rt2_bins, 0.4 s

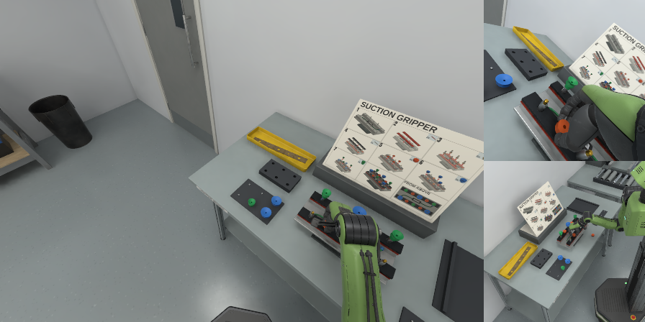R 454 -221 968, -1 0 -100, 97 -24 0, 19, tips 15 28 124, 24 62 125, 6 63 126, -10 42 56. Base. Camera 128 13 1598, 66 11 -74, 17 -99 0

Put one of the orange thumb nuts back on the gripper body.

0 128 128 128 128 128 128 182 127 112 131 129 137 129 128 138 130 128 128 128 128 128 128
